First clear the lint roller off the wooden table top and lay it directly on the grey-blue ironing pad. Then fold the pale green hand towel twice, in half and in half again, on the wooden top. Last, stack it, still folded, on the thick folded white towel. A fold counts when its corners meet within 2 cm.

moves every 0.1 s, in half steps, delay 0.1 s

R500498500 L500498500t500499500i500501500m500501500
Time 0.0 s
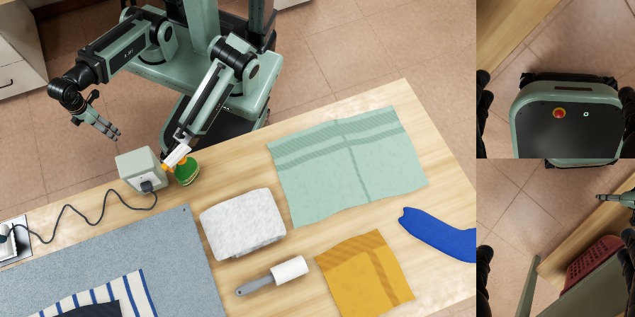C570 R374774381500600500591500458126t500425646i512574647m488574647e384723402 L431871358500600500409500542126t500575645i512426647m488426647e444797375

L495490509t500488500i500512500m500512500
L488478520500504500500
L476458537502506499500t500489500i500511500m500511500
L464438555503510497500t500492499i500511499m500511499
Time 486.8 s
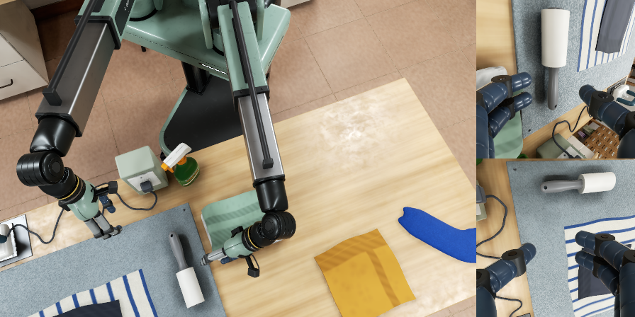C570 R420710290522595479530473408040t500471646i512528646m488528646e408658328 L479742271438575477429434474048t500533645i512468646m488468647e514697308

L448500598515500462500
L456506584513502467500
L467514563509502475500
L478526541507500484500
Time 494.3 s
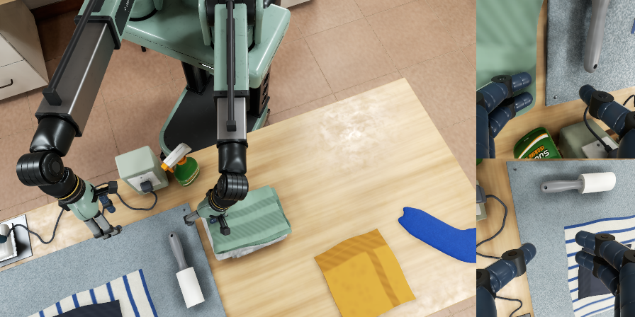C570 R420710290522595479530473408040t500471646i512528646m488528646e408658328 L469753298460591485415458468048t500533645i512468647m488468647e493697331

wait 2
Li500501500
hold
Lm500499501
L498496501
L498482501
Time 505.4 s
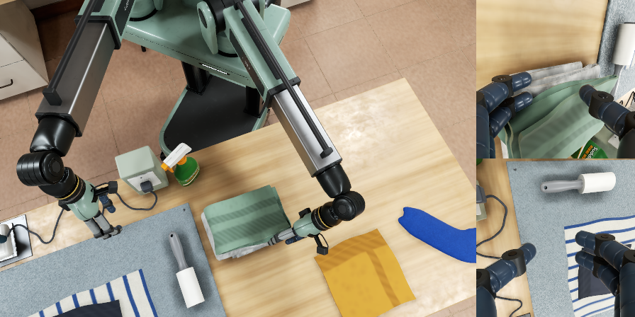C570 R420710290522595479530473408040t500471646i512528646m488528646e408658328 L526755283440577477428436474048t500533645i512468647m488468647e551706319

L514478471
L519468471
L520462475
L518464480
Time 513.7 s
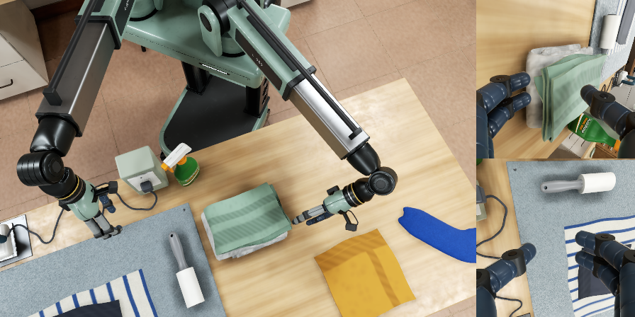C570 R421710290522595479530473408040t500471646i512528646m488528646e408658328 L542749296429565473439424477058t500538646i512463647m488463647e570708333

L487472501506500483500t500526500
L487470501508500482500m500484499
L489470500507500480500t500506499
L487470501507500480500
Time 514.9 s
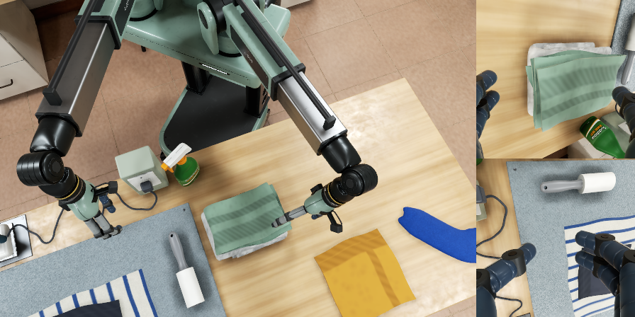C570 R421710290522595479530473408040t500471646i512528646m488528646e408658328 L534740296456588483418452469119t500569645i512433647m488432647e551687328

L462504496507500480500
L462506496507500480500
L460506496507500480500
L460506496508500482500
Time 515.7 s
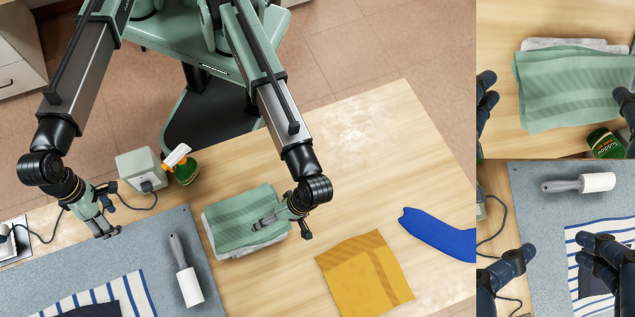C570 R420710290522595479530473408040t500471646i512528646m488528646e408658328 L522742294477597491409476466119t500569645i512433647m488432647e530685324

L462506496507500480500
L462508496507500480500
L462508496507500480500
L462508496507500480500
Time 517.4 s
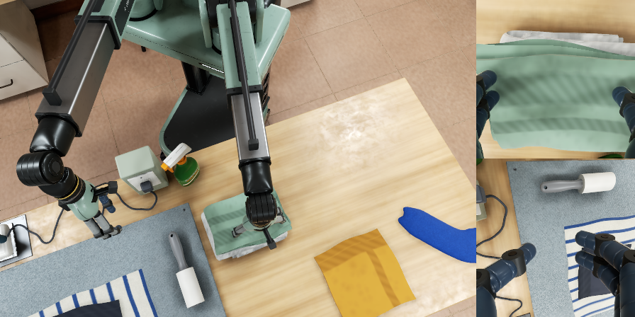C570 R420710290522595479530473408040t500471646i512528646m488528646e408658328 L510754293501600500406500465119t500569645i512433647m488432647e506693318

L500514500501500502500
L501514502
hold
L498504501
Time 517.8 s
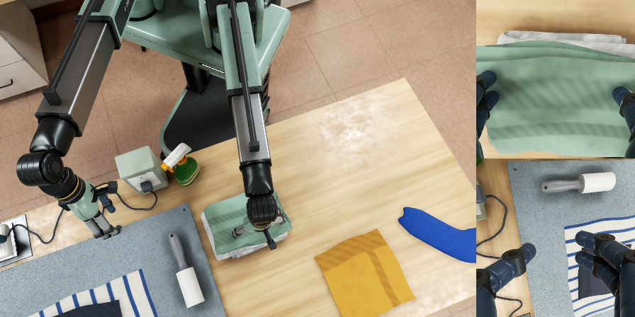C570 R420710290522595479530473408040t500471646i512528646m488528646e408658328 L510756293500600500406500465119t500569645i512433647m488432647e507695318

L498500501i500499500
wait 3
Lt500501500
L501502502
hold
L498502501
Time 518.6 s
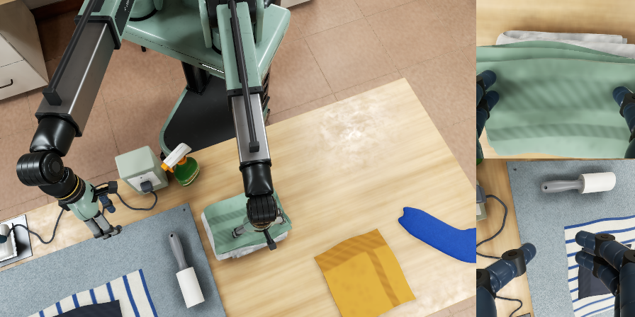C570 R420710290522595479530473408040t500471646i512528646m488528646e408658328 L510756293500600500406500465120t500569645i512432647m488432647e507695318

L496502500
hold
L493502498
L490502497t500500501
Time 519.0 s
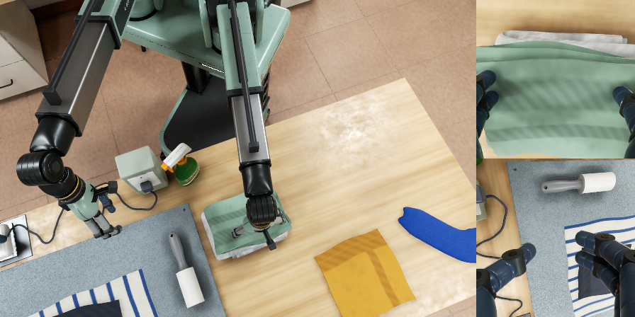C570 R420710290522595479530473408040t500471646i512528646m488528646e408658328 L510757293500600500406500465120t500569645i512432647m488432646e507695317

L488502496
L487502494t500501500
L487502494m500502501
L487504494i500503500m500503501
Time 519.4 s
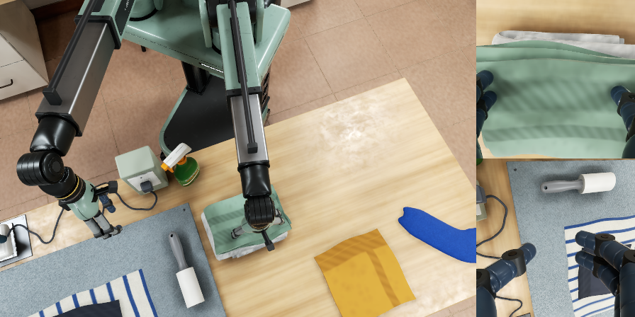C570 R421710290522595479530473408040t500471646i512528646m488528646e408658328 L509757292500600500406500465121t500567647i512429646m488430646e506695317

L487504494t500503499
L489502494i500504501m500505502
L490502495i500505502
Lt500504499m500506502
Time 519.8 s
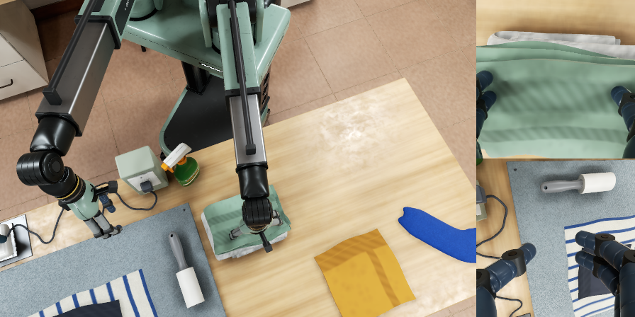C570 R420710290522595479530473408040t500471646i512528646m488528646e408658328 L507757291500600500406500465121t500568646i512430645m488430646e505696316

Li500505502
Lt500503499
Li500505502m500506502
hold
L496496500i500506502
L496488500t500502499i500506501m500505501
L498482494
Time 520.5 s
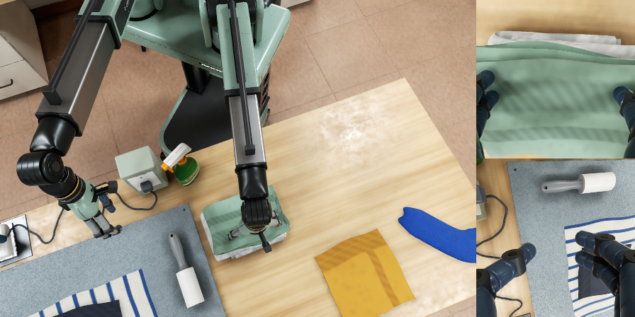C570 R420710290522595479530473408040t500471646i512528646m488528646e408658328 L507757291500600500406500465121t500570646i512431647m488432647e504695316

L501478487498500501500
L506482472t500499500
L512490454i500498500m500498500
L513496445t500498501i500496499m500496499
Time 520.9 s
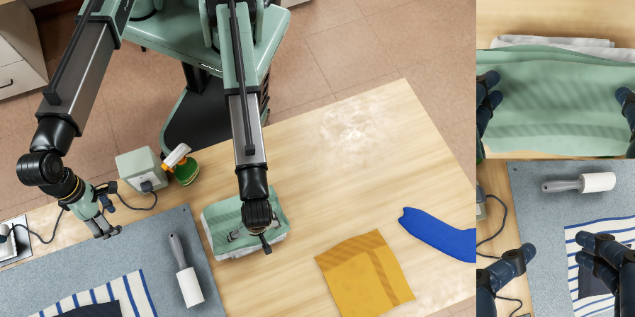C570 R420710290522595479529473408040t500471646i512528646m488528646e408658328 L507754289500600500406500465118t500571645i512436647m488436648e505693314

L512500448
L509500462
hold
hold
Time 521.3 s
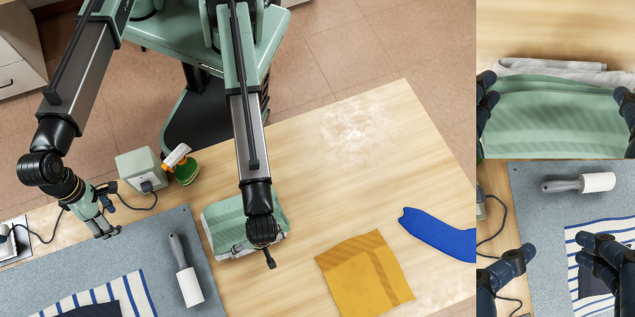C570 R420710290522595479530473408040t500471646i512528646m488528646e408658328 L509754280500600500406500465119t500569646i512433647m488433647e507693306

hold
hold
L498504501
L498510501
L499516503
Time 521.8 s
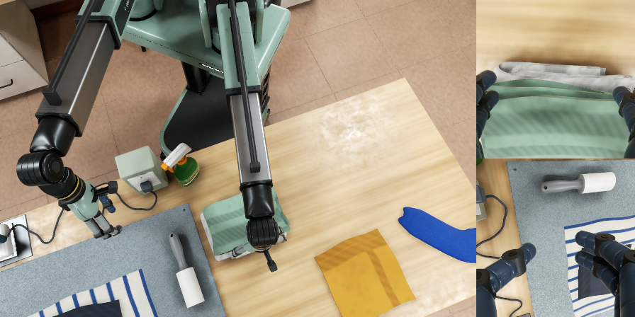C570 R420710290522595479530473408040t500471646i512528646m488528646e408658328 L510754279500600500406500465120t500569646i512432646m488432647e507693305

L499518503
L501514504
L504508505
L507502506
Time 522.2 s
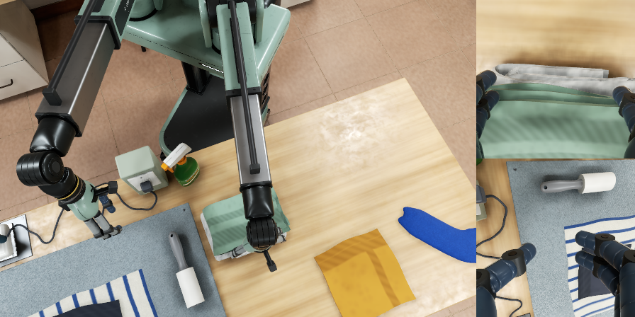C570 R420710290522595479530473408040t500471646i512528646m488528646e408658328 L510757280500600500406500465120t500569646i512432646m488432647e507696305

L507500506
L507498506
L507498506
hold
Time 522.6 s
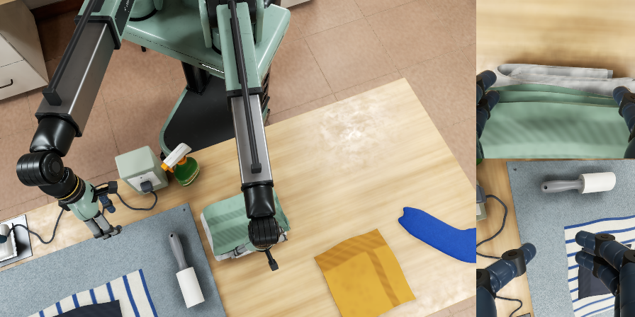C570 R420710290522595479530473408040t500471646i512528646m488528646e408658328 L511758280500600500406500465119t500569646i512432646m488432647e508696306

hold
hold
hold
L500482500t500487500i500512500m500511500
L500466500
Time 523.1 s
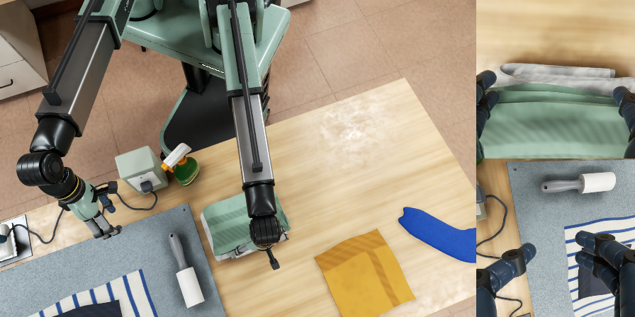C570 R420710290522595479530473408040t500471646i512528646m488528646e408658328 L511758281500600500406500465119t500569646i512432646m488432647e508696306

L503450501502500499500i500512500m500511500
L505446502501500502500t500494500i500512500m500511500
L516452507497500510500t500496500i500512500m500511500
L525464514494500517500t500496500i500512500m500511500
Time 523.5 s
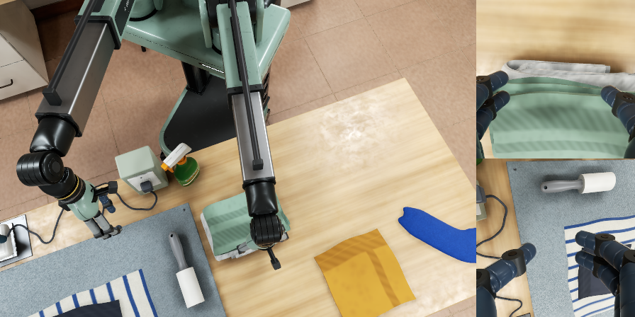C570 R420710290522595479530473408040t500471646i512528646m488528646e408658328 L512751281500600500406500465093t500556646i512446646m488445647e509691306

L534476521492500523500t500495500i500512500m500511500
L539482523491500525500t500493500i500505500m500510500
L542484524489500528500t500491500i500505500m500505500
L543486526489500528500t500491500m500504500
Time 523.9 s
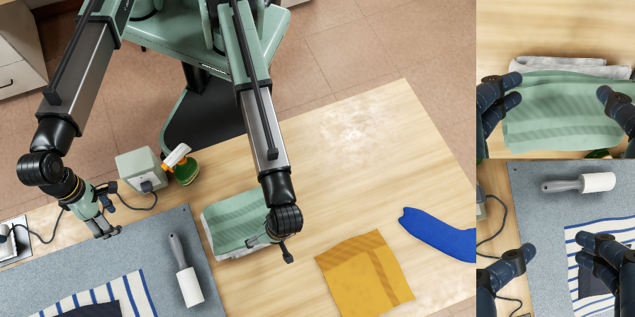C570 R420710290522595479530473408040t500471646i512528646m488528646e408658328 L517746283488599496407488465075t500551646i512459647m488458647e519687311

L543486526489500528500t500496500i500501500m500501500
L543486526489500528500t500496499i500507499m500507499
L543486526489500528500t500496500i500501500m500501500
L541486527489500528500t500492499i500506500m500506499
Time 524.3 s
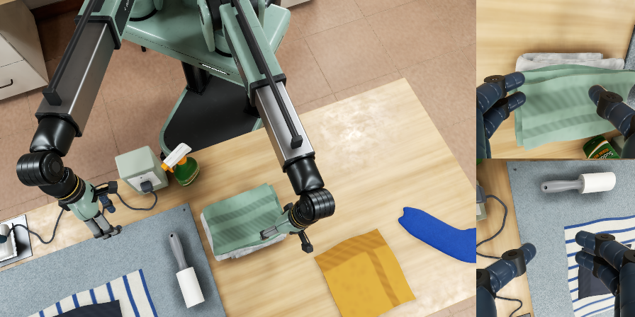C570 R420710290522595479530473408040t500471646i512528646m488528646e408658328 L524744287472595490411470467064t500543646i512462646m488462647e533687317

L541488527489500528500t500498500i500498500m500498500
L540490525489500526500i500498500
L539496521491500525500
L533502519492500524500t500501500
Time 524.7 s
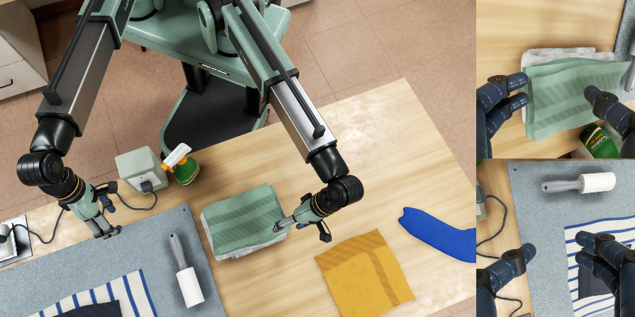C570 R421710290522595479530473408040t500471646i512528646m488528646e408658328 L531742292457589484417454469058t500538645i512464646m488464646e546689324

L530512516492500524500
L524518512492500523500
L523524510492500523500
L521526511491500521500
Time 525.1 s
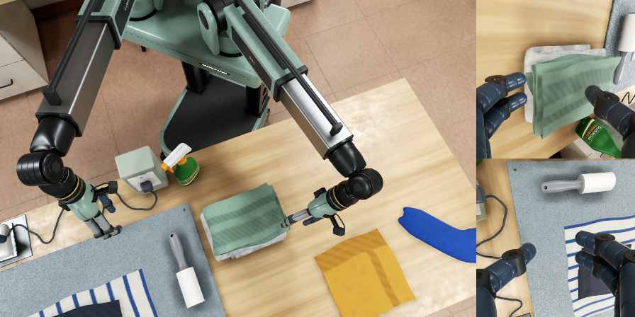C570 R421710290522595479530473408040t500471646i512528646m488528646e408658328 L536744294444581480424441472060t500539645i512462646m488462646e557694328

L521524509492500518500
L516520509493500516500
L510510505495500510500
L503504503
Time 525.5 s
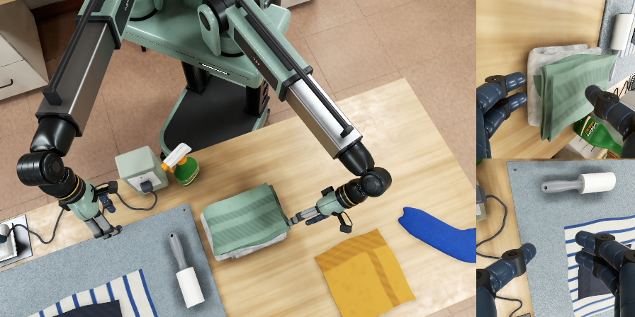C570 R421710290522595479530473408040t500471646i512528646m488528646e408658328 L539748296436573476432431475060t500539645i512462646m488462646e564702331

hold
L498498501
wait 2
L486496514
L472494528501500497500
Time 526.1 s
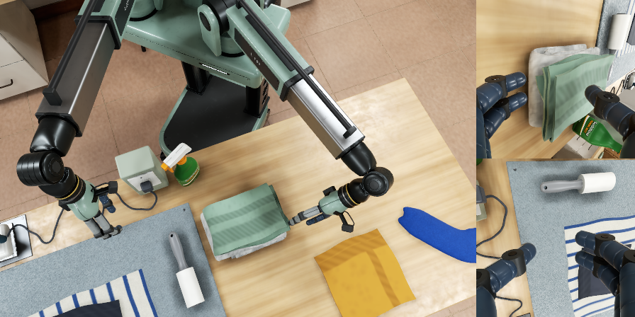C570 R421710290522595479530473408040t500471646i512528646m488528646e408658328 L540749296434571475434429476060t500539645i512462646m488462646e566704331

L453490551
L441488564502500495500
L433486576502500495500
L431488577502500495500
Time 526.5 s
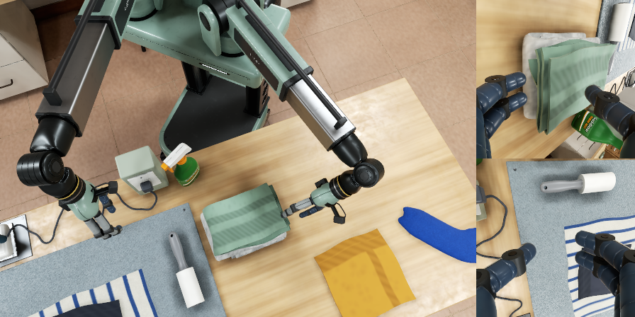C570 R421710290522595479530473408040t500471646i512528646m488528646e408658328 L534748303435572476433431475060t500539645i512462646m488462646e559702338

L437492568503500497500
L446498554
L453504540502502499500
L459508533
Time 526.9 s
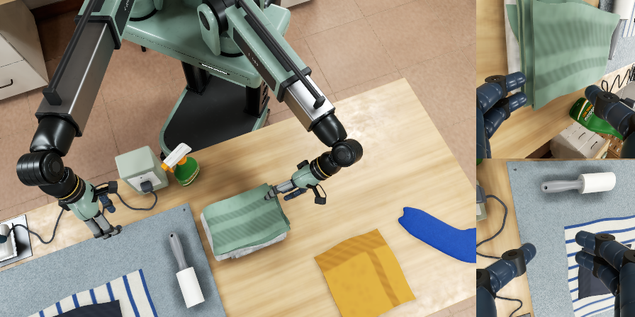C570 R420710290522595479530473408040t500471646i512528646m488528646e408658328 L523747314437574476431433474060t500539645i512462646m488462646e548700350

L463510527
L468510523
L478508515
hold
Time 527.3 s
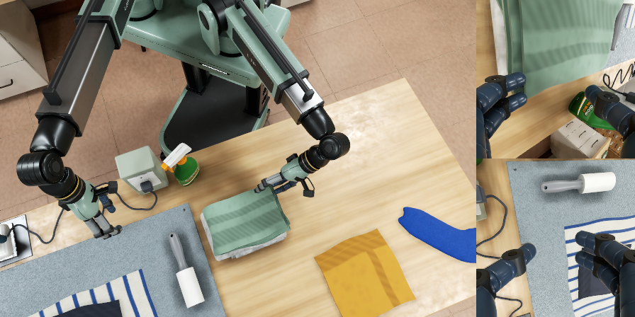C570 R420710290522595479530473408040t500471646i512528646m488528646e408658328 L517749319437574477431433474060t500539645i512462646m488462646e542701355

hold
L498498501
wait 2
L498504501
L498510501499498498500
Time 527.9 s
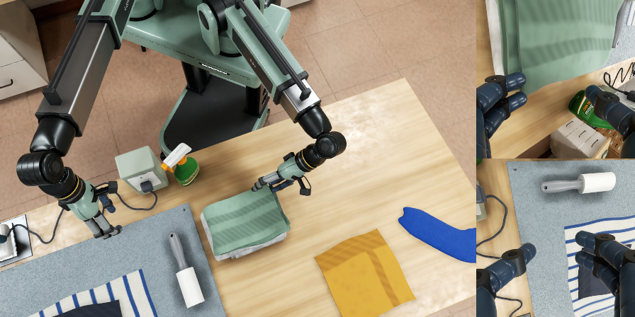C570 R420710290522595479530473408040t500471646i512528646m488528646e408658328 L516749320437574477431433474060t500539645i512462646m488462646e541702356

L496514501
L497514503
L498510505
L496506506
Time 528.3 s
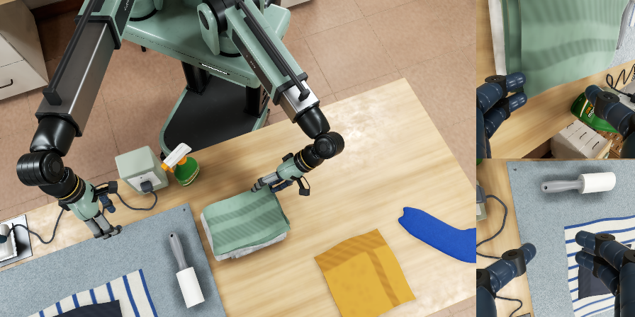C570 R420710290522595479530473408040t500471646i512528646m488528646e408658328 L515752321438574476430433474060t500539645i512462646m488462646e540703356

L497502508
L495500510
L495500510i500500501
L495500510
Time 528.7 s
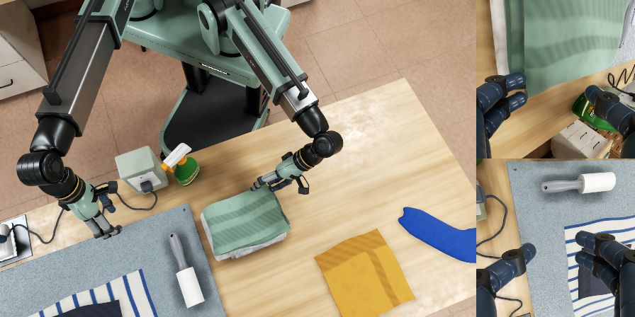C570 R420710290522595479530473408040t500471646i512528646m488528646e408658328 L515753322438574476430433474060t500539645i512462646m488462646e540704357

hold
hold
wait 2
L501482502501500497500t500512500i500486499m500488500
L501466502503500492500t500524500i500471498m500476500
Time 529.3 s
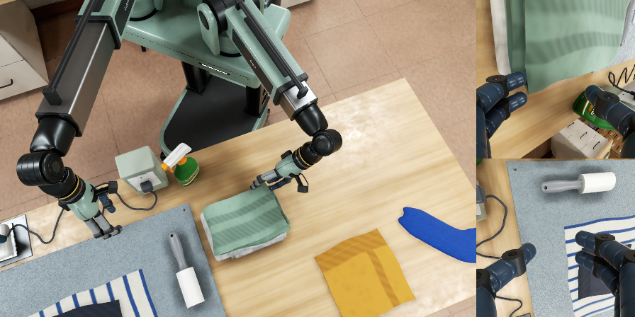C570 R420710290522595479530473408040t500471646i512528646m488528646e408658328 L515753323438574476430433474060t500539645i512462647m488462646e539704359

L501454497505500490500t500529500i500462497m500471500
L497454493506502487500t500519500i500478499m500480500
L494464479508500482500t500510500i500493500m500489500
L489478466510500477500t500503500i500503501m500497500
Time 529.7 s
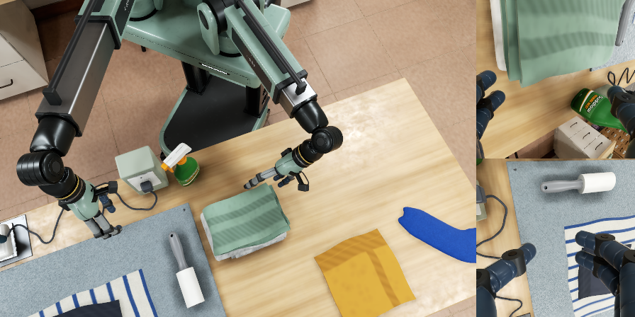C570 R420710290522595479530473408040t500471646i512528646m488528646e408658328 L515747322442578478427438473117t500566646i512429646m488435647e538698357

L482492453511500472500
L479498446510500470500
L477502442509500468500
L479502442511500468500
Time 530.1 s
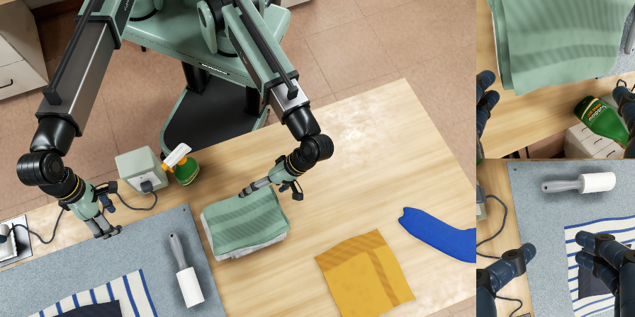C570 R420710290522595479530473408040t500471646i512528646m488528646e408658328 L513745316454587483418451469120t500569646i512431646m488432647e531692349

L477502442511500468500
L477502442511500468500
L477502442511500468500
L477504442512500470500
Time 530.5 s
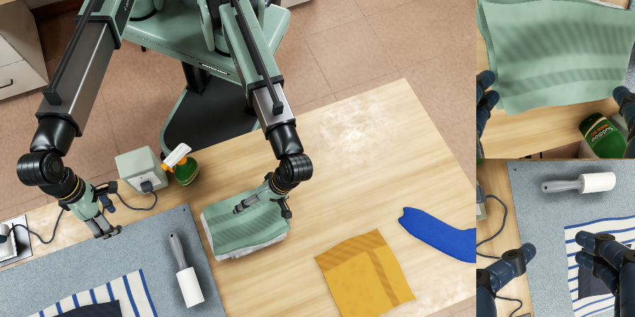C570 R420710290522595479530473408040t500471646i512528646m488528646e408658328 L510746306471595490411470467120t500569646i512432647m488432647e520689336

L477504442512500470500
L478504444510500470500
L482508453509500473500
L485512463508500476500
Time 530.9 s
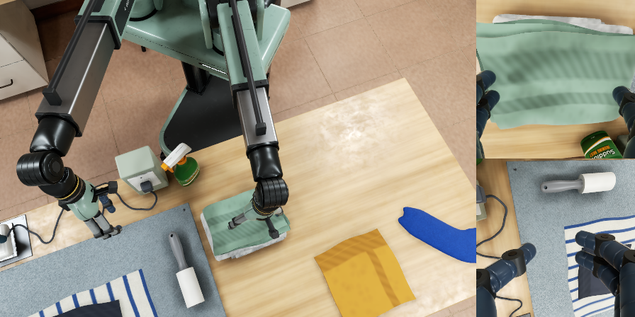C570 R420710290522595479530473408040t500471646i512528646m488528646e408658328 L507747296489599497407489465120t500569646i512432647m488432647e509688323

L490518476
L494522485
L498526494501500497500
L497528499
